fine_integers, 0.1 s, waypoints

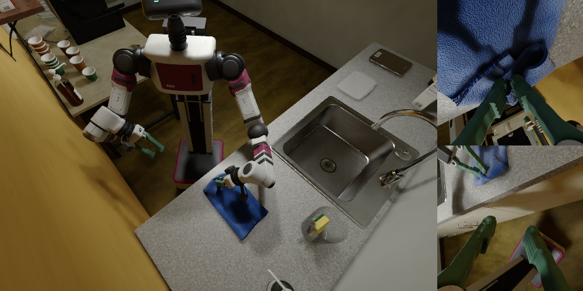R 401 -68 1076, 14 65 -75, 22 -76 -61, 38. L 459 189 950, -13 -55 -83, 73 -61 29, 4. Camera 786 197 1791, -51 -3 -86, -7 100 1
40069,-6778,107622,-24286,-2026,-2752,3815,45852,18938,95005,24141,10093,-4743,352

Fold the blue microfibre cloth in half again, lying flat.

40076,-6690,107661,-24234,-2075,-2707,3815,45816,18926,94974,24171,10036,-4660,2963
